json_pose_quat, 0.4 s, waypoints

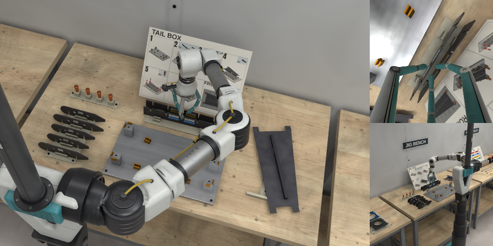R 638 -208 80, 0 0 -100, 100 1 0, 28, tips 0 -20 199, 17 10 200, -17 10 200. Base. Camera -379 -410 1446, 57 11 -81, 27 -96 6
{"arm": {"position": [0.638, -0.208, 0.080], "rotation": [0.000, 0.703, 0.711, -0.001], "gripper": 0.028, "thumb": [0.000, -0.020, 0.199], "index": [0.017, 0.010, 0.200], "middle": [-0.017, 0.010, 0.200]}, "base": [0.000, 0.000, 0.000]}

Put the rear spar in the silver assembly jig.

{"arm": {"position": [0.634, -0.208, 0.048], "rotation": [0.000, 0.701, 0.713, 0.002], "thumb": [0.000, -0.020, 0.200], "index": [0.018, 0.011, 0.200], "middle": [-0.018, 0.011, 0.200]}}
